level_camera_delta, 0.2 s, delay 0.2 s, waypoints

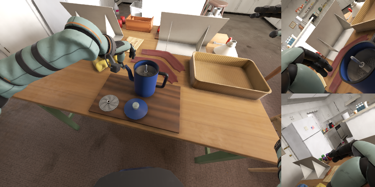R 294 94 283, -96 19 19, 17 -11 98, 81, tips 13 -10 103, 18 89 104, 3 90 105. L -45 268 358, 11 96 27, -55 29 -79, 44, tips 13 -11 104, 18 -68 105, 3 -67 105. Camera 1269, 2 80 60, 100 -2 0

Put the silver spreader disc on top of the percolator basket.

R500500500500500500500 L424521461501494499501t500500500i500500500m500500500
